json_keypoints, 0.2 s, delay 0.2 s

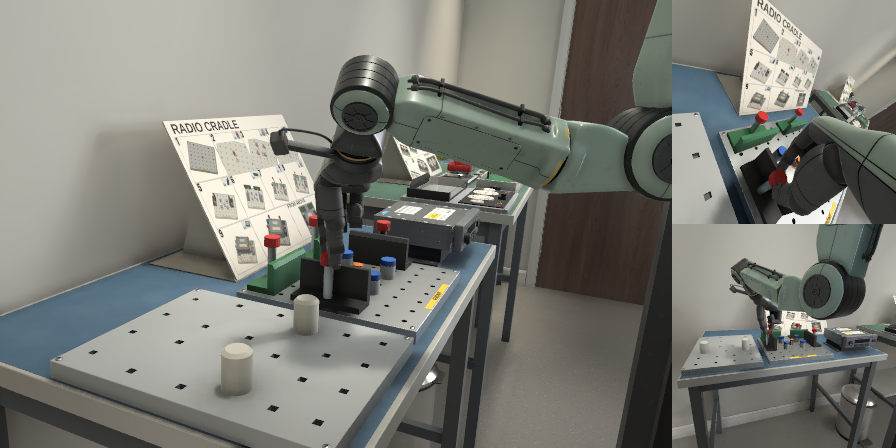R 397 -300 922, -3 -2 -100, -34 -94 3, 8, tips 16 37 149, 24 74 150, 8 54 84, -13 50 75. Base. Camera 737 384 1157, -44 -87 -24, -90 44 5
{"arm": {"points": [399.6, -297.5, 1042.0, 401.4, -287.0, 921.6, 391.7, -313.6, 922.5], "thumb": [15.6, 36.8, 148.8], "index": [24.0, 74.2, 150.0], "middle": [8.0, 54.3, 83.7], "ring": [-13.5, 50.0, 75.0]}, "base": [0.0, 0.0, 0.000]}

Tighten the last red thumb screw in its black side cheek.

{"arm": {"points": [400.6, -297.7, 1042.5, 403.7, -283.8, 922.0, 391.5, -317.3, 923.1], "thumb": [19.3, 31.6, 148.0], "index": [21.1, 80.2, 149.2], "middle": [8.0, 54.2, 82.8], "ring": [-13.5, 50.0, 75.1]}, "base": [0.1, 0.0, 0.001]}
